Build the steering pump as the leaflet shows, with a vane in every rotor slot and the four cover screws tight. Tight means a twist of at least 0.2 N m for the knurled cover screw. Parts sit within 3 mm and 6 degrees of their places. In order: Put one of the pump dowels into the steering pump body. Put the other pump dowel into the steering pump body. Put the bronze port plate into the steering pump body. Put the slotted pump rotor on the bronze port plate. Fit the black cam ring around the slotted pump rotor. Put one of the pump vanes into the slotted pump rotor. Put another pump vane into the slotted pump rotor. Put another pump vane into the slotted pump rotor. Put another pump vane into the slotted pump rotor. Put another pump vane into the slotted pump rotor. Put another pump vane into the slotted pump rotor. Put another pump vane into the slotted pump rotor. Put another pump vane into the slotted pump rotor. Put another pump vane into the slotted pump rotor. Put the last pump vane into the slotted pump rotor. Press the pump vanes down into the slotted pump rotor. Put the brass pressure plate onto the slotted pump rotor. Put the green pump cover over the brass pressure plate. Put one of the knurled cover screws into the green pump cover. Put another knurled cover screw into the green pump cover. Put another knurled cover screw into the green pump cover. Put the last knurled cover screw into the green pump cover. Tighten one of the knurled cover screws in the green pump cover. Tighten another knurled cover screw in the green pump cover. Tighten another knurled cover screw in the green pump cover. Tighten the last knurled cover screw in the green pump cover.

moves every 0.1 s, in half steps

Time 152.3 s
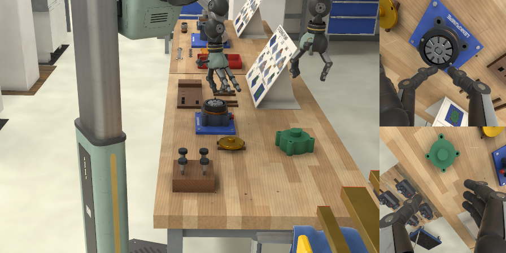C524 R605636672496600498410497543075t500453645i523545646m500545647r477545647e579536611 L527667716508599486443516580016t500518645i523398629m500484646r477401632e491574787

L445508574501528499500r500496496e436484555
L436518582500530500500r500497498e425488554
L436520582500530500500e418490552
L436522582501532499500r500497497e415490547
L435522580501532499500r500498498
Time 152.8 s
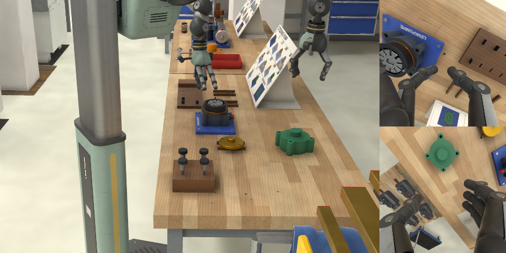C524 R605636672496600498410497543075t500453645i523545646m500545647r477545647e579536611 L511672738504599485469516594016t500518645i523397629m500484646r477398630e470570801

L436524582503530500500r500499499
L439524579500530500500
L445526576500530500500
L448534574501528499500
L459544559501522499500e460500506
